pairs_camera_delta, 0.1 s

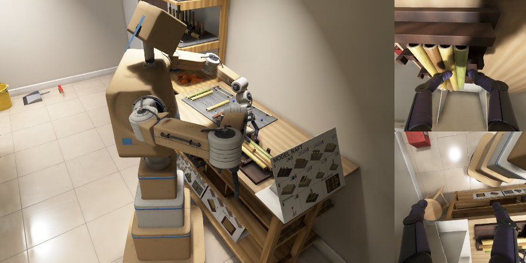R 122 204 1070, -4 82 57, -38 -54 75, 126, tips 0 -74 146, 0 74 147. L 305 41 1492, 22 97 10, 83 -24 50, 30, tips 0 24 146, 0 -23 147. Base. Camera 1010, 1 -80 -60

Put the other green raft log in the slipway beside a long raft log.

R: position x=+0 y=+0 z=+0 thumb thumb_x=+0 thumb_y=+0 thumb_z=+0 index index_x=+0 index_y=+0 index_z=+0 | L: position x=+0 y=-11 z=-8 grip=+1 thumb thumb_x=+0 thumb_y=+0 thumb_z=+0 index index_x=+0 index_y=+0 index_z=+0 | base forward=+0 left=+0 turn_left=+0.0
